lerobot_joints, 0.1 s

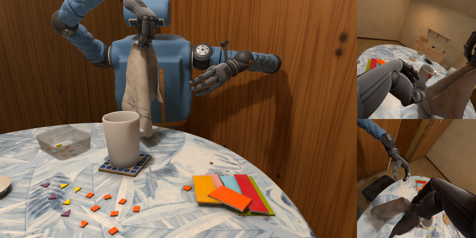R joints 129 9 -73 76 -77 87 -164, 519 51 1112, -7 -12 -99, 53 84 -14, 0, tips 16 36 124, 24 50 125, 6 51 125, -13 48 121. L joints 58 83 -38 127 107 -30 54, 513 216 979, -1 -89 -45, -100 1 -1, 36, tips 18 -23 123, 26 -74 124, 6 -76 124, -15 -76 121. Torso joints 195. Camera 1354 215 1140, -94 -6 -33, -6 100 0
{"right_j1.pos": 129.2, "right_j2.pos": 9.1, "right_j3.pos": -72.8, "right_j4.pos": 75.8, "right_j5.pos": -77.0, "right_j6.pos": 87.2, "right_j7.pos": -164.1, "right_grip.pos": 0, "right_thumb_x.pos": 16.0, "right_thumb_y.pos": 35.7, "right_thumb_z.pos": 123.8, "right_index_x.pos": 23.8, "right_index_y.pos": 50.3, "right_index_z.pos": 124.9, "right_middle_x.pos": 5.6, "right_middle_y.pos": 50.7, "right_middle_z.pos": 125.1, "right_ring_x.pos": -12.6, "right_ring_y.pos": 47.7, "right_ring_z.pos": 120.8, "left_j1.pos": 58.0, "left_j2.pos": 82.8, "left_j3.pos": -38.4, "left_j4.pos": 126.5, "left_j5.pos": 107.0, "left_j6.pos": -30.2, "left_j7.pos": 54.4, "left_grip.pos": 38, "left_thumb_x.pos": 17.7, "left_thumb_y.pos": -22.5, "left_thumb_z.pos": 123.2, "left_index_x.pos": 26.0, "left_index_y.pos": -74.2, "left_index_z.pos": 124.4, "left_middle_x.pos": 5.6, "left_middle_y.pos": -76.2, "left_middle_z.pos": 124.1, "left_ring_x.pos": -15.2, "left_ring_y.pos": -75.8, "left_ring_z.pos": 120.9, "t1.pos": 195.3}

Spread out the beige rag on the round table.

{"right_j1.pos": 129.2, "right_j2.pos": 9.1, "right_j3.pos": -72.8, "right_j4.pos": 75.8, "right_j5.pos": -77.0, "right_j6.pos": 87.3, "right_j7.pos": -164.1, "right_grip.pos": 0, "right_thumb_x.pos": 21.6, "right_thumb_y.pos": 71.5, "right_thumb_z.pos": 106.4, "right_index_x.pos": 21.8, "right_index_y.pos": 28.4, "right_index_z.pos": 114.2, "right_middle_x.pos": 5.6, "right_middle_y.pos": 39.1, "right_middle_z.pos": 119.2, "right_ring_x.pos": -12.1, "right_ring_y.pos": 47.3, "right_ring_z.pos": 120.5, "left_j1.pos": 58.9, "left_j2.pos": 74.5, "left_j3.pos": -37.2, "left_j4.pos": 120.7, "left_j5.pos": 114.8, "left_j6.pos": -38.8, "left_j7.pos": 42.4, "left_grip.pos": 36, "left_thumb_x.pos": 16.7, "left_thumb_y.pos": -18.5, "left_thumb_z.pos": 123.2, "left_index_x.pos": 26.0, "left_index_y.pos": -75.2, "left_index_z.pos": 124.4, "left_middle_x.pos": 5.6, "left_middle_y.pos": -75.2, "left_middle_z.pos": 124.1, "left_ring_x.pos": -15.6, "left_ring_y.pos": -75.4, "left_ring_z.pos": 120.9, "t1.pos": 195.3}
